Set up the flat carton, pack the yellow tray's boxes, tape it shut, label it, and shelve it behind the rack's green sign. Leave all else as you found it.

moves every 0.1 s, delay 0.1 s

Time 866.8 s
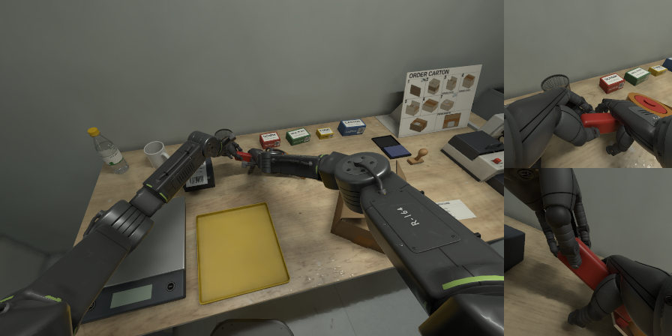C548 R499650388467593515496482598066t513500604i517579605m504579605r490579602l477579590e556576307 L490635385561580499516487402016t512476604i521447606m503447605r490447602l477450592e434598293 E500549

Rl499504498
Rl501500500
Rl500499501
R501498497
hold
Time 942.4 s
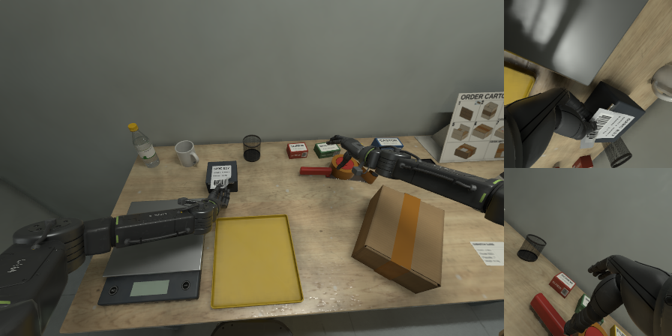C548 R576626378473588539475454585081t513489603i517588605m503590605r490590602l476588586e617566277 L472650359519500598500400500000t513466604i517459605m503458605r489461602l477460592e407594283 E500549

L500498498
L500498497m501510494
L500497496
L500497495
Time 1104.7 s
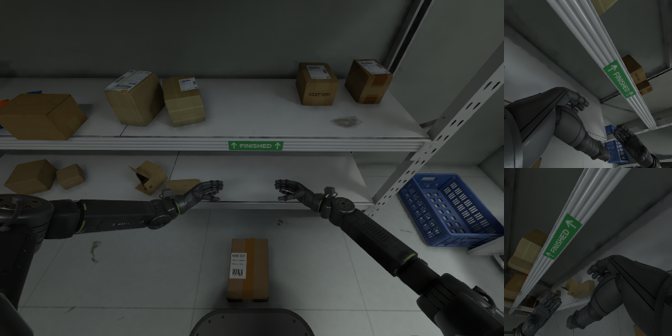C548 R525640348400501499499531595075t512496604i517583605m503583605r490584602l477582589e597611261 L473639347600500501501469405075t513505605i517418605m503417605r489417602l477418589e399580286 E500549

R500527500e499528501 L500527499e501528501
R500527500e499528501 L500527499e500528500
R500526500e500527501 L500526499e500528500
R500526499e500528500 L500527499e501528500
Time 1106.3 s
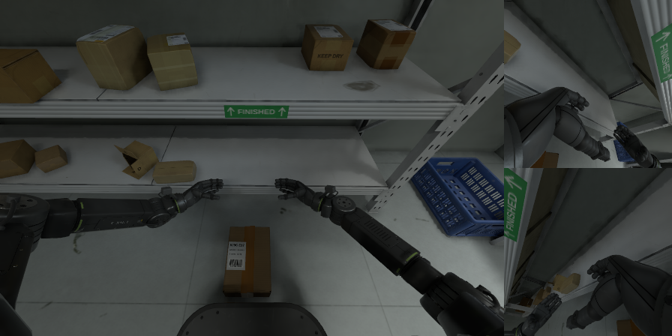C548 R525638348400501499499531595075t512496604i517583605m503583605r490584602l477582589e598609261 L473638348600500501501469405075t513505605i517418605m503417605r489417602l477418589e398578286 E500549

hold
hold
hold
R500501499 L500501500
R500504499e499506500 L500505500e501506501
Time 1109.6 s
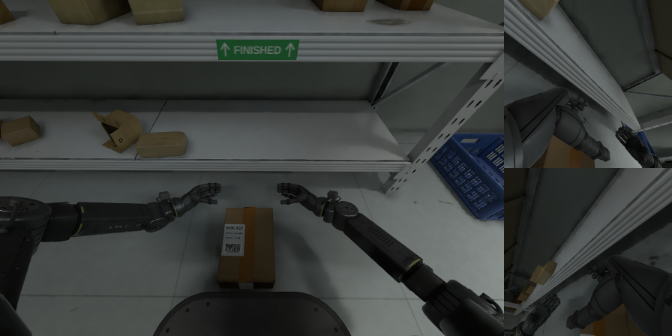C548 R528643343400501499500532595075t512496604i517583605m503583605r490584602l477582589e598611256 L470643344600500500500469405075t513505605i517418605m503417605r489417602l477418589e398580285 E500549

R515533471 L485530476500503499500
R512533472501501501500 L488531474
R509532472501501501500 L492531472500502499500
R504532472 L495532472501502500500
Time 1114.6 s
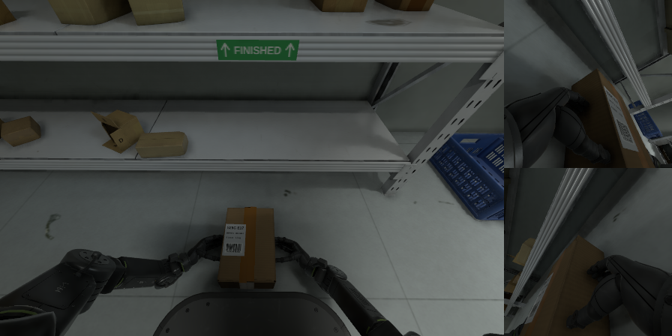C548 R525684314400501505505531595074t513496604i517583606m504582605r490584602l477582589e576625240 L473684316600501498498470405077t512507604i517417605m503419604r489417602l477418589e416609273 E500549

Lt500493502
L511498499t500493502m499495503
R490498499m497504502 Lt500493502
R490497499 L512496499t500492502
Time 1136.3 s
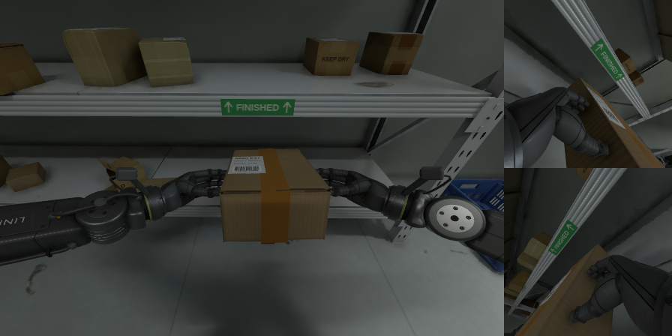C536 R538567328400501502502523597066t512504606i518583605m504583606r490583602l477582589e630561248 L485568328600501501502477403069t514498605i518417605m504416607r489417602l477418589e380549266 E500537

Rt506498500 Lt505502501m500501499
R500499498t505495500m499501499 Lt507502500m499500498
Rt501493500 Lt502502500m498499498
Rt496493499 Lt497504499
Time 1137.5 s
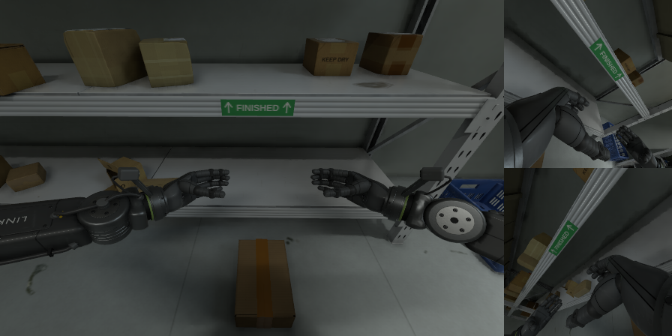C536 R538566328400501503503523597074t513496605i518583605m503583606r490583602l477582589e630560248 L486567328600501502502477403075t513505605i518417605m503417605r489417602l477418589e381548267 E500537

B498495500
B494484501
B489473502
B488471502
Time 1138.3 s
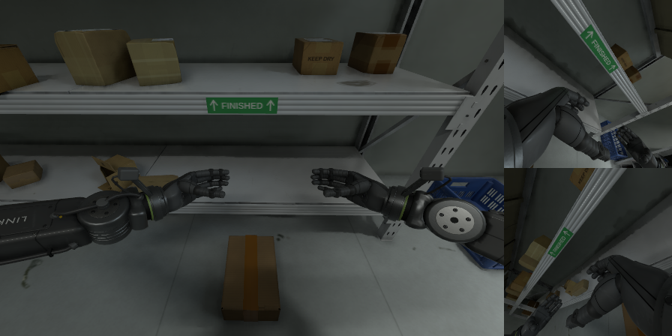C536 R538567328400501503503523597074t513496605i518583605m503583606r490583602l477582589e630560248 L486567328600501502502477403075t513505605i518417605m503417605r489417602l477418589e380549267 E500537

hold
hold
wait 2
R500503499e500504500 L500503499e500504500
R500510499e500511500 L500510499e500511500
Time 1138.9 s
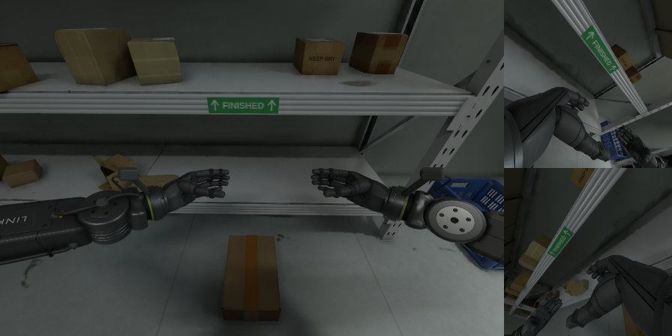C536 R538566328400501503503523597074t513496605i518583605m503583606r490583602l477582589e630561248 L486567328600501502502477403075t513505605i518417605m503417605r489417602l477418589e381549267 E500537

R500519500e500520500 L500519500e500520500
R500527500e500527501 L500527500e500527501
R500533500e500531501 L500534500e500533501
R500533499e500532500 L500534499e500533501
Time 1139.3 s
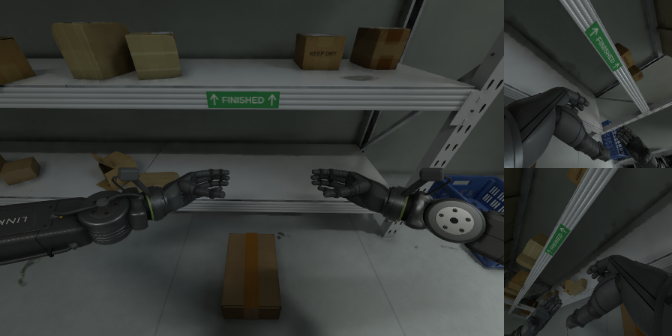C536 R538567328400501503503523597074t513496605i518583605m503583606r490583602l477582589e630562248 L486568328600501502502477403075t513505605i518417605m503417605r489417602l477418589e381550267 E500537

R500532499e500531500 L500532499e500532500
R500531499e500531500 L499530499e500531500
R500529500e500529500 L499529500e500530500
R500526500e500527501 L500526500e500527500
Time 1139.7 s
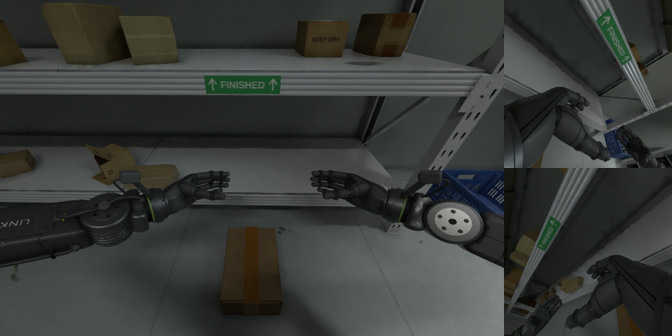C536 R538568328400501503503523597074t513496605i518583605m503583606r490583602l477582589e630562248 L486569328600501502502477403075t513505605i518417605m503417605r489417602l477418589e381551267 E500537

R500525500e500526500 L500525500e500526500
R500521499e500525500 L500521499e500523500
R500515499e500520500 L500515499e500517499
hold
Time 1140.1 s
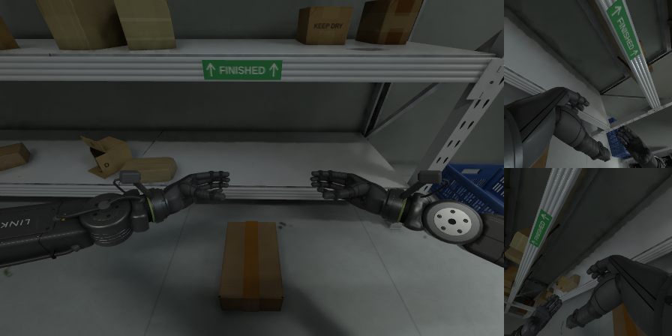C536 R538568328400501503503523597074t513496605i518583605m503583606r490583602l477582589e630562248 L486569328600501502502477403075t513505605i518417605m503417605r489417602l477418589e381550267 E500537

hold
L500500500
hold
hold
L500500500499500499500
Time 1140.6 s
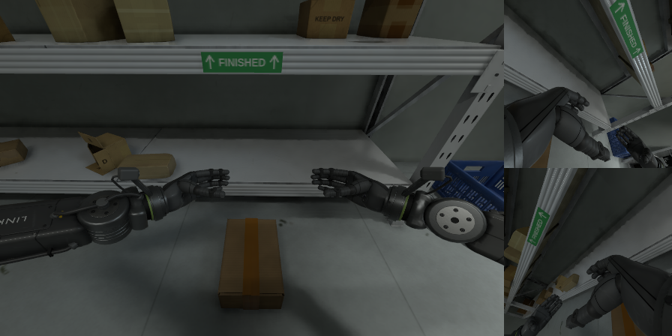C536 R538566328400501503503523597074t513496605i518583605m503583606r490583602l477582589e630560248 L486567328600501502502477403075t513505605i518417605m503417605r489417602l477418589e381549267 E500537

L500501502495499497500
L499502505488497492500
R500500500 L499505510478494485500
L498509515467491478500
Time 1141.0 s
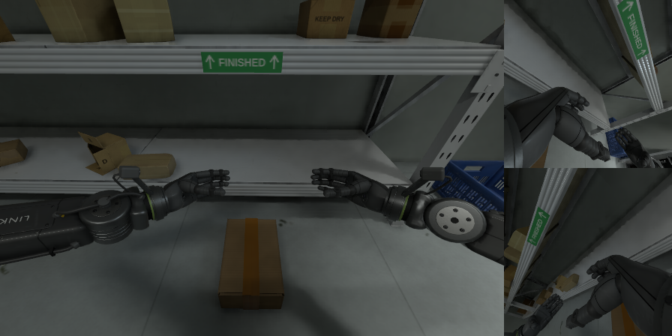C536 R538566328400501503503523597074t513496605i518583605m503583606r490583602l477582589e630560248 L486568330600494505502466406075t513505605i518417605m503417605r489417602l477418589e381550268 E500537

L497514520456488470500e504518510
L495520524445485463500e505524510
L493528527435481456500
L492538528426478450500e506534509
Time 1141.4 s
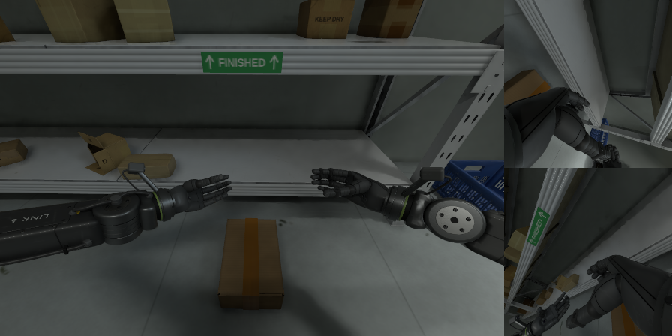C536 R538566328400501503503523597074t513496605i518583605m503583606r490583602l477582589e630560248 L484573338589467532492421440075t513505605i518417605m503417605r489417602l477418589e383556271 E500537

L490549526418474445500
L490560520411470440500e508544504
L490568511405467436500e509548498
L492574499400464433500e509552492
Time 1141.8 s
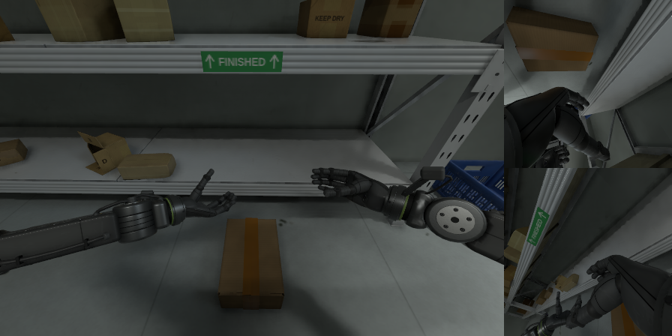C536 R538566328400501503503523597074t513496605i518583605m503583606r490583602l477582589e630560248 L480591348547481586439422516075t513505605i518417605m503417605r489417602l477418589e385569273 E500537

L494575487396461431500e509553485
L498571477394459430500e509553479
L500562469394458430500e508551473
L500551466396459431500e508547467
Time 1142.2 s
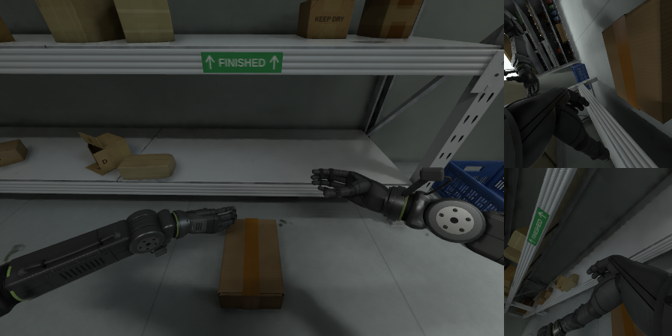C536 R538567328400501503503523597074t513496605i518583605m503583606r490583602l477582589e630560248 L478618342524563574403521513075t513505605i518417605m503417605r489417602l477418589e388587267 E500537

L498539467399460432500e507543463
L493528471404461434500e507538459
L487520478411463438500e507533457
L479514484419466442500
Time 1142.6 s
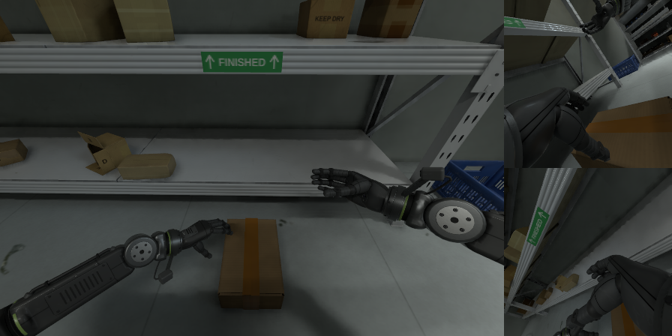C536 R538566328400501503503523597074t513496605i518583605m503583606r490583602l477582589e630560248 L477629330566575505451548427075t513505605i518417605m503417605r489417602l477418589e390600255 E500537

L474511489429470447500e506521459
L471509493439473452500
L471508496450477459500
L474507498461482467500e504510474
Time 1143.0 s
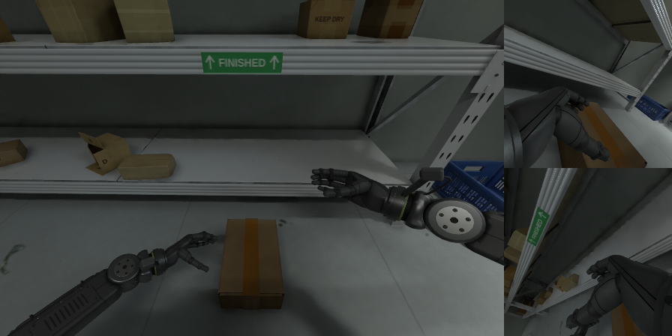C536 R538567328400501503503523597074t513496605i518583605m503583606r490583602l477582589e630561248 L469631327597523493495494400075t513505605i518417605m503417605r489417602l477418589e392605242 E500537

L480505499473487477500
L487503499484492486500
L494501499492496493500
hold
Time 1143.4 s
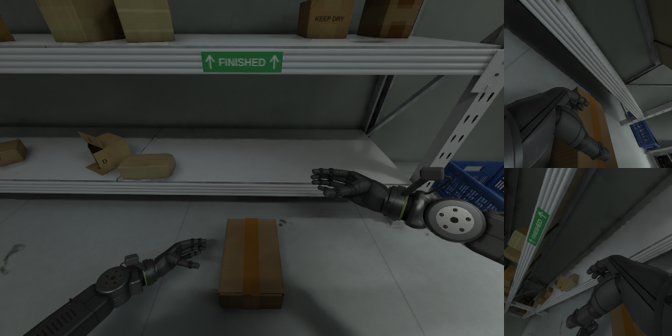C536 R538566328400501503503523597074t513496605i518583605m503583606r490583602l477582589e630560248 L464631327600501502502470405075t513505605i518417605m503417605r489417602l477418589e392607237 E500537

hold
hold
R500511499 L501500501
R500525499499500500500 L501501502
R501543499 L502503502
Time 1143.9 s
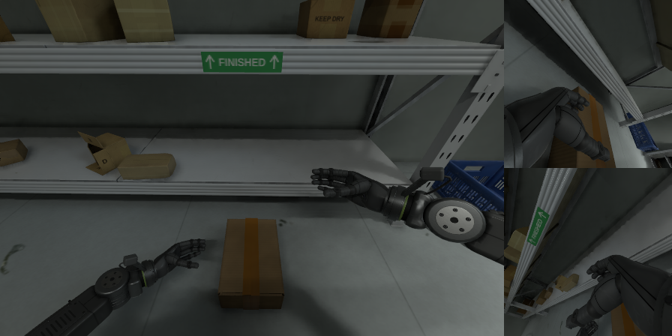C536 R538568328400501503503523597074t513496605i518583605m503583606r490583602l477582589e630562248 L464632327600501502502469405075t513505605i518417605m503417605r489417602l477418589e392607237 E500537

R502555499498500500500 L502505502
R502562499498500500500 L502507503
R502564499498500500500 L502508503
R501564499498500500500 L503509503
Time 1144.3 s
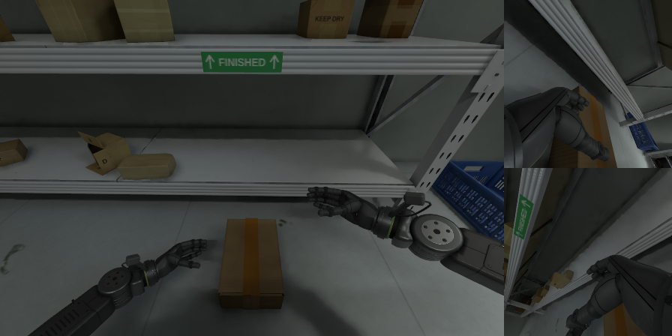C536 R539585328400501502502525597074t513496605i518583605m503583606r490583602l477582589e628574247 L465633328600501502502469405075t513505605i518417605m503417605r489417602l477418589e394609238 E500537

R500563500498500500500 L504510503
R500561500497500500500 L504511503
R500560500 L504511502
R500558500497500500500 L504512501
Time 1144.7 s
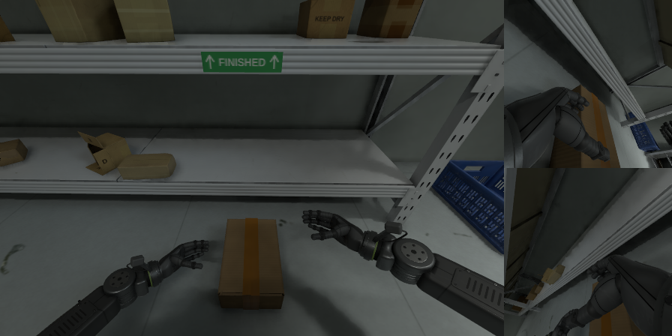C536 R539606328400500502502527596075t513496605i518583605m503583606r490583602l477582589e623590244 L466637329600500502502469405075t513505605i518417605m503417605r489417602l477418589e397611239 E500537

R499557500 L504512501
R498555500498500499500 L504513501
R498553500498501499500 L504513502
R497552501 L505514502
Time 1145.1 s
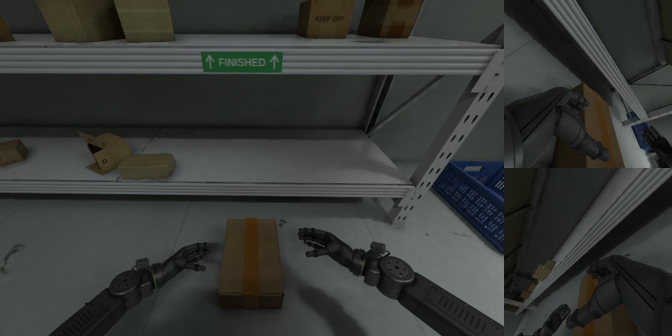C536 R538625328400500502502530595075t513496605i518583605m503583606r490583602l477582589e615603241 L467641329600501502502469405075t513505605i518417605m503417605r489417602l477418589e400614239 E500537

R497552501 L505515502
R494550501499500500500 L505518501
R491548500 L505519500
R489544500 L505521499
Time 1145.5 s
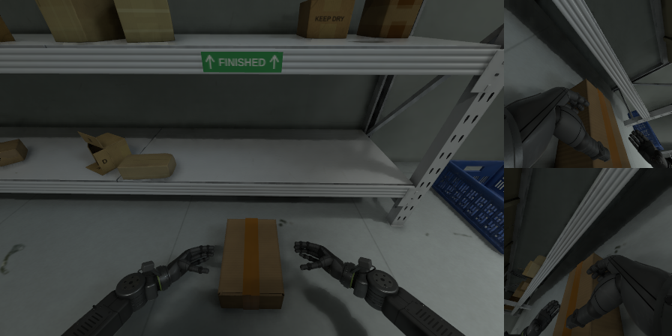C536 R537642329400500502502531595075t513496605i518583605m503583606r490583602l477582589e605613240 L469647330600500502502469405075t513505605i518417605m503417605r489417602l477418589e404617239 E500537

R489541500 L505522499
R489534501e477516506 L505522499
R489528502 L506521499
R490522502 L506519499
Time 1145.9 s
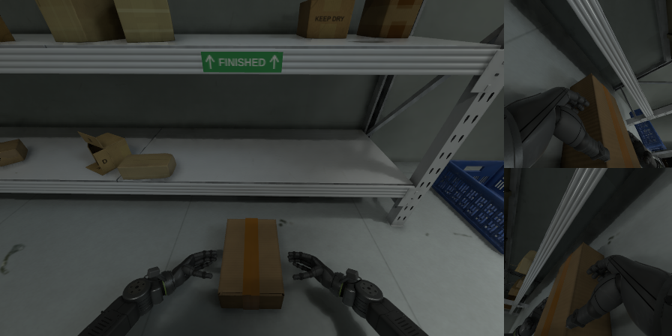C536 R534655329400500502502531595075t513496605i518583605m503583606r490583602l477582589e596620241 L470654330600500502502469405075t513505605i518417605m503417605r489417602l477418589e409621240 E500537

R491518502 L507516500
R492512500 L508514500
R494508500 L508512499
L507509499
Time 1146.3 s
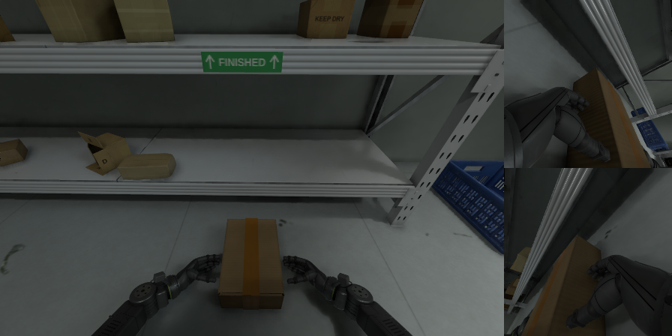C536 R531661329400500502502531595075t513496605i518583605m503583606r490583602l477582589e592622243 L473659329600500502502469405075t513505605i518417605m503417605r489417602l477418589e414623240 E500537

R498501500 L505506499
hold
L502501500
hold
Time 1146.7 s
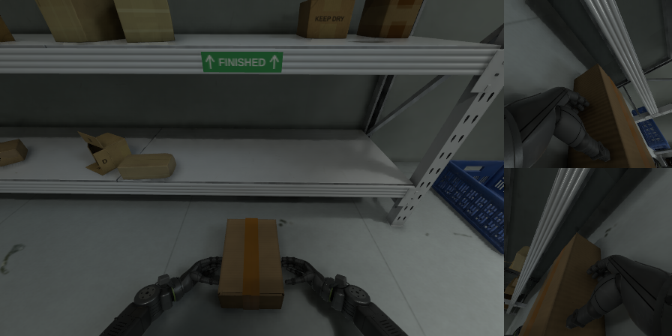C536 R530662329400500502502531595075t513496605i518583605m503583606r490583602l477582589e592622243 L474661329600500502502469405075t513505605i518417605m503417605r489417602l477418589e415624241 E500537

hold
hold
R499500500
R497500500 L501499500
R495500500 L502499500
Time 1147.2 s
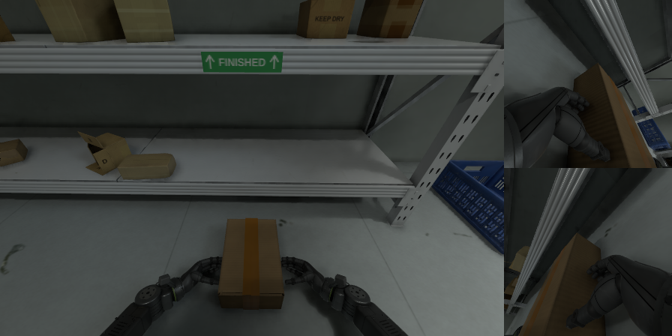C536 R530662329400500502502531595075t513496605i518583605m503583606r490583602l477582589e591622243 L475661329600501502502469405075t513505605i518417605m503417605r489417602l477418589e415624241 E500537

R494500500 L503499500
R494500500 L503499500
R494500499 L503499500
R494499499 L504500500
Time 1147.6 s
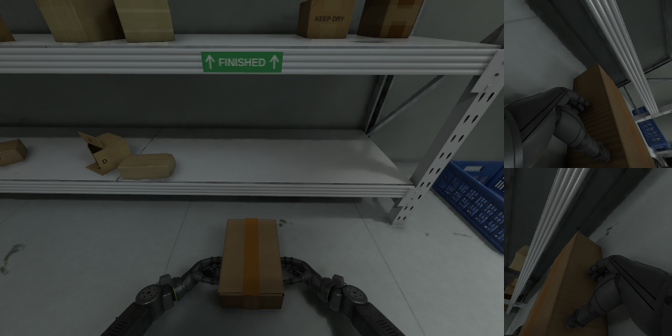C536 R528662329400500502502531595075t513496605i518583605m503583606r490583602l477582589e590623243 L475661329600501502502469405075t512505605i518417605m503417605r489417602l477418589e415624241 E500537

R494499499 L504500500t500499500
R494499499 L506500499
R493499498 L507500499
R493500498 L508499499t500498500
Lt500497500
R493500499m500499500 L508499499m500499501
Rt500500499
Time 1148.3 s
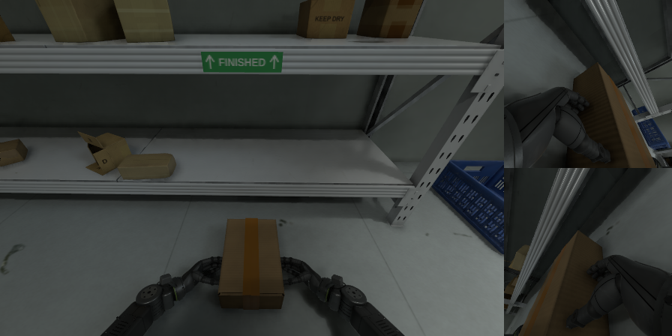C536 R527662329400500502502531595075t513496605i518583605m504583605r490583602l477582589e590623243 L475662329600501502502469405076t512506604i518417605m503417604r489417602l477418589e416624241 E500537

Lt500496501
hold
hold
Lt500495502
R493498499 L508499499m500499502
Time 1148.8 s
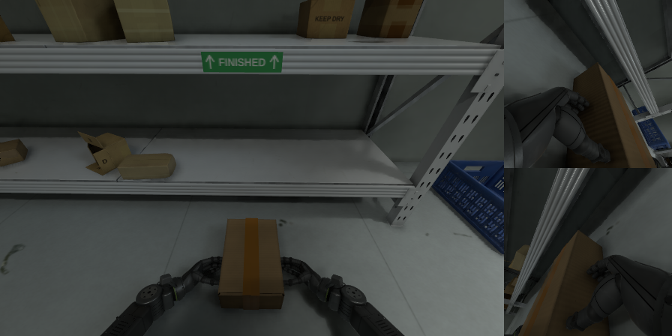C536 R527662329400501502502531595076t513495604i518583605m504583605r490583602l477582589e590623243 L475662329600501502502469405076t513506604i518417605m503417605r489417602l477418589e415624241 E500537

R493496499t499501501 L509497499
R493491499498500500500m499499501 L509492499498500500500t500495501
R492484499495500500500 L509485499495500500500
R492479499492500500500t502502501 L508479500492500499500t502495500e477486507
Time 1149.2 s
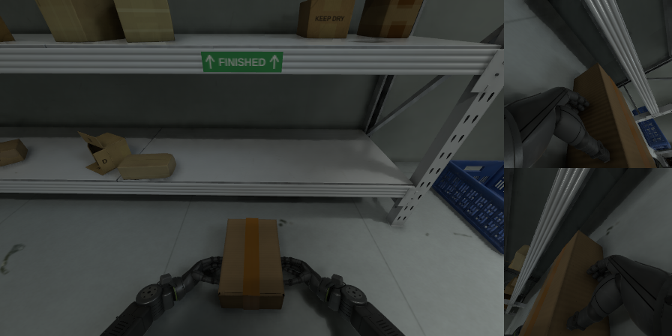C536 R528661329400501502503533594075t509495604i518583605m502583604r490583602l477582589e593622243 L475661329600501502502467406075t510504605i518417605m502416606r489417602l477418589e413623241 E500537

R491477499490500501500t505501501 L508477500490500499500
R491479499489500501500t507501501m502499502 L508479500489500499500t507496501m502501500
R491481499488500501500t508501501 L508480499489499499500t508496501
R491481499488499501500t509501501m503499502 L508481500489499499500t509496502
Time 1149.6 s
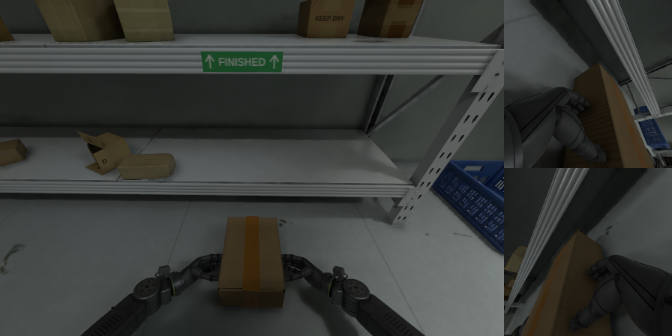C536 R528655329400502502503543590075t507496604i518583605m502584605r490583602l477582589e601615246 L475655329600501501502457410075t508504604i518417605m502415606r489417602l477418589e404617244 E500537

R491482499489500501500t510501501 L508481500489499499500t510496501m502502500
R491482500489500501500t510500500m503498501 L508482500488500499500t510495501
R492482500489500501500t510500500 L508482500488500500500t510495501m502502500
R492482501488500501500 L508483501488500500500
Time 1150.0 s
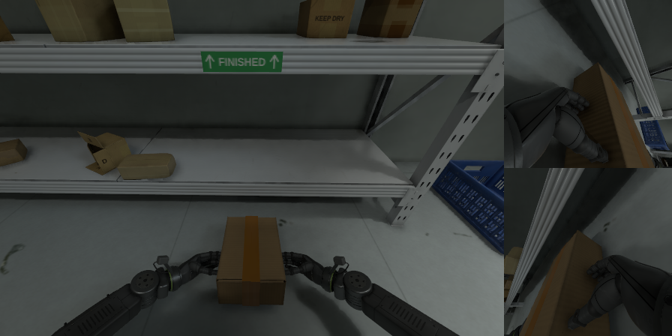C536 R527650330400502502503554584075t512496605i518583605m503584606r490583602l477582589e608607252 L475649330600501501502446416076t511505604i518417605m503416605r489417602l477418589e397609249 E500537

R492484500488500501500m502497501 L508484501488499500500t508495502m502503501
R491485500489500501500m501497501 L508484501489499500500
R492486500489500500500t505500500 L508485501489499500500m501504501
R492485501489500500500e509469528 L508485501489499500500t506495501
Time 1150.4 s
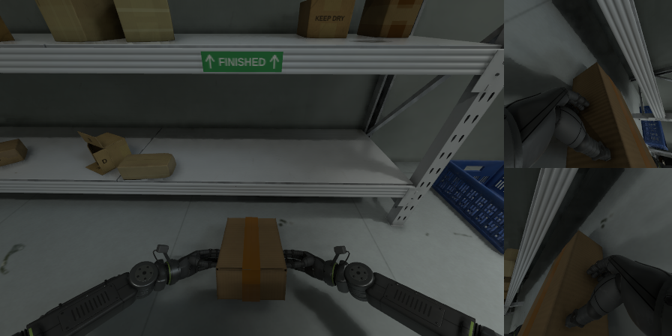C536 R528645330400501501502565576075t514496605i518583605m504584606r490583602l477582589e613599258 L475645330600501501502435424075t514504605i518417605m504416605r489417602l477418589e392601255 E500537

R492485501488500500500t504500500 L507486501488499500500
R492485501488500500500 L507487501488500500500t505495501
R492486501488500500500t503500500m500496500 L507488501488500500500
R493486502488500500500 L508488501488500500500t504495501m500504502
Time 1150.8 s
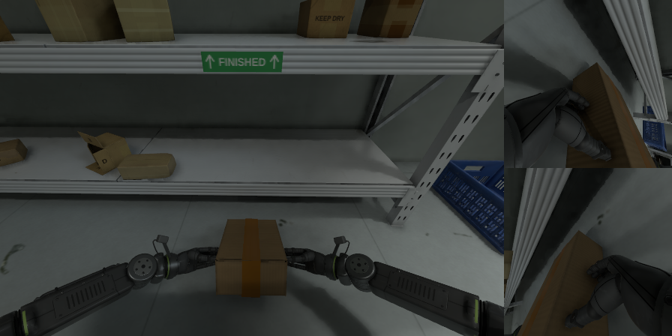C536 R527641331400502501502574567075t514496605i518583605m504584606r490583602l477582589e616589265 L475641331600501501502426433075t514504605i518417605m504416605r489417602l477418589e389594260 E500537

R492488502488500500500 L508489501488499501500
R492488502489500500500t502500500m500496501 L508489502488499501500t503496500m500505502
R492488501489500500500t502500500 L507489502488500501500m500505501e500483517
R492488501489500500500m500496501 L507490502489500501500
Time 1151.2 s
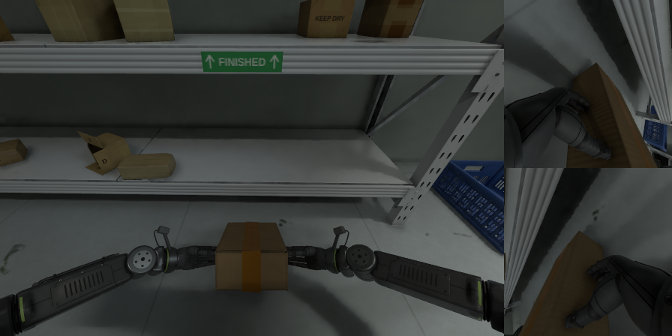C536 R528638331400501501502582557075t514496604i518583605m503584605r490583602l477582589e617583269 L475637331600501501502418443075t514504605i518417605m504416606r489417602l477418589e388589264 E500537

R492489501488500500500m501495501 L507490502489500501500t503497501
R492490502488500500500t502499500 L507491503488500501500t502497501m500506501
R492491502488500499500m501494501 L507491503488500500500m500506500
R492491503489500499500t502499500 L507491503488500500500m500506500
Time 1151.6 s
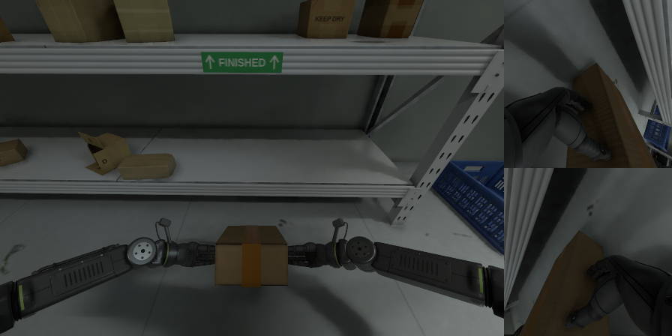C536 R528635332400502501502589545075t513496604i518583605m504585605r490583602l477582589e616578273 L475635332600502501502411454075t513504605i518417605m503416606r489417602l477418589e388586267 E500537

R492491503489500499500t502499500m500494502 L507491503489500501500
R493492503489500500500m500494502 L507492503488500501500
R493493503488500500500 L507492503488500501500
R493493503488500500500m500493501 L507492502488499501500m500506501
